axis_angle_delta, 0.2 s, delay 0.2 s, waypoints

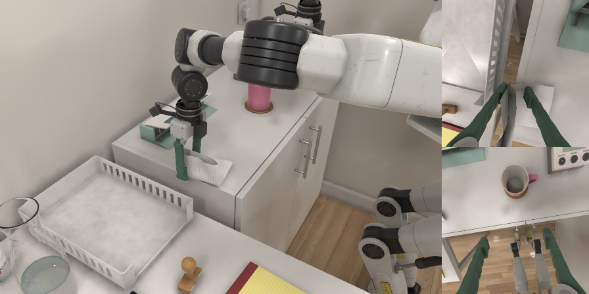R 510 46 983, 0 0 -100, 0 -100 0, 124. L 647 445 819, 0 10 -99, 3 -99 -10, 40. Camera 170 1058 1469, 42 -68 -60, -85 -52 0

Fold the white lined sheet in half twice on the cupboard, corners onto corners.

right position: 0.0 0.0 0.0
left position: 0.0 0.1 -0.2; rotation: 0.95 0.28 0.16 0.2
